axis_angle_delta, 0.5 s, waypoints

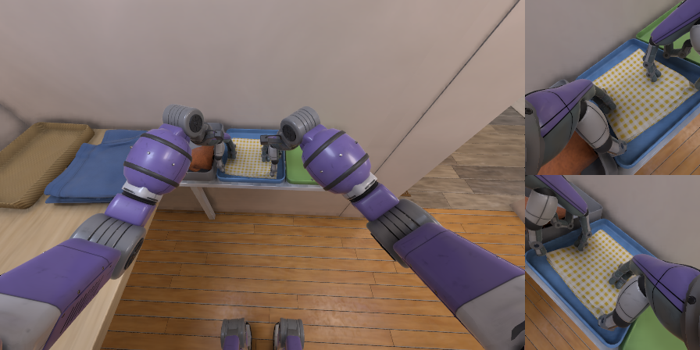R 543 -22 829, -24 12 -96, 95 25 -20, 60, tips 15 9 124, 24 84 125, 6 84 125, -10 40 66. L 558 120 828, -25 -11 -96, -94 26 21, 60, tips 15 -9 124, 24 -84 125, 6 -84 125, -10 -40 66. Base. Head 0 54. Camera 154 0 1317, 58 0 -81, 0 -100 0

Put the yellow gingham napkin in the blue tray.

right position: -0.2 -0.2 2.9; rotation: 0.00 -1.00 -0.02 2.0; gripper: 6.0; thumb: 0.0 0.0 0.0; index: 0.0 0.0 -0.1; middle: 0.0 0.0 0.0; ring: 0.0 0.0 0.0
left position: -0.1 -0.1 3.0; rotation: 0.01 -1.00 0.00 2.4; gripper: 6.1; thumb: 0.0 0.1 0.0; index: 0.0 0.0 0.0; middle: 0.0 0.0 0.0; ring: 0.0 0.0 0.0
base: 0.0 0.0 0.0
